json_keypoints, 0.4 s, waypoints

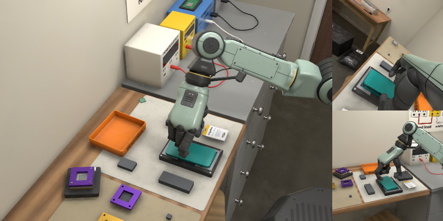R 564 168 46, 0 0 -100, 27 96 0, 35, tips 21 19 135, 21 93 136, 8 53 89, -13 49 80. Base. Camera 495 897 835, 13 -73 -68, -98 -18 0
{"arm": {"points": [563.9, 168.0, 166.0, 556.6, 141.5, 46.0, 571.1, 194.1, 46.0], "thumb": [20.7, 19.1, 134.7], "index": [20.9, 92.8, 135.9], "middle": [7.9, 52.6, 89.5], "ring": [-13.3, 48.5, 79.8]}, "base": [0.0, 0.0, 0.000]}

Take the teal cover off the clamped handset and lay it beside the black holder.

{"arm": {"points": [566.9, 184.4, 154.7, 558.8, 146.0, 37.5, 572.6, 203.4, 32.6], "thumb": [19.5, 16.2, 139.8], "index": [19.9, 96.8, 141.9], "middle": [8.0, 52.6, 89.6], "ring": [-13.3, 48.5, 79.9]}, "base": [0.1, 0.0, 0.000]}
